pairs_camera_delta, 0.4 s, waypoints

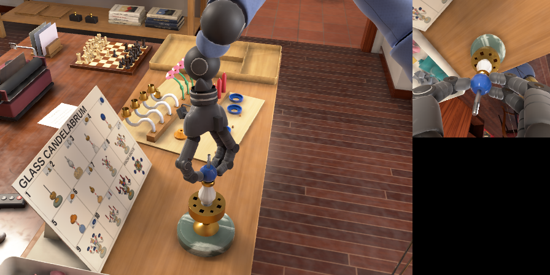R 5 89 986, 5 93 36, 73 -28 63, 32, tips 0 -30 159, 15 24 160, -15 24 160. Base. Camera 861, 3 -80 -59

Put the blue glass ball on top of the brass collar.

position x=+0 y=+0 z=+0 grip=+8 thumb thumb_x=+0 thumb_y=-4 thumb_z=+0 index index_x=+0 index_y=+4 index_z=+0 middle middle_x=+0 middle_y=+4 middle_z=+0 | base forward=+0 left=+0 turn_left=+0.0
